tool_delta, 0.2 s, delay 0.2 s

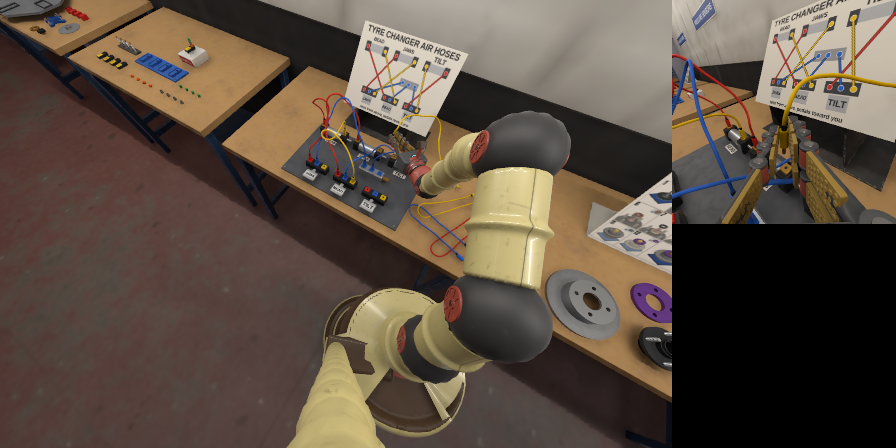R 232 669 681, -26 19 95, 96 11 24, 12. Base. Camera 858, 0 91 42, 100 0 0

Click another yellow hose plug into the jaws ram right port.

R471498527500500485488 B500500500
